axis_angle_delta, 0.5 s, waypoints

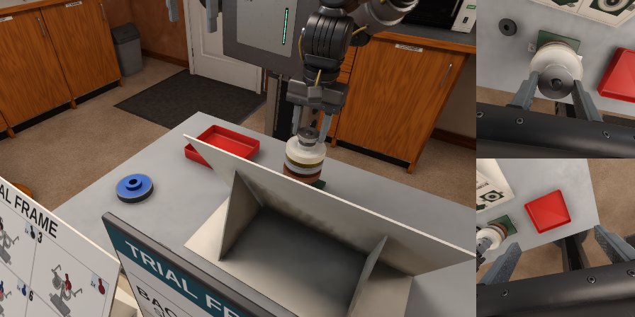R 455 42 370, 0 0 -100, 0 -100 0, 110. L 393 329 175, 0 0 -100, 16 -99 0, 49. Camera 921 571 553, -59 -50 -63, -65 76 1

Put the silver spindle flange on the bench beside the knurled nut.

right position: 0.0 0.0 0.0
left position: 0.0 3.8 4.1; rotation: 0.02 0.00 -1.00 11.1; gripper: 3.9
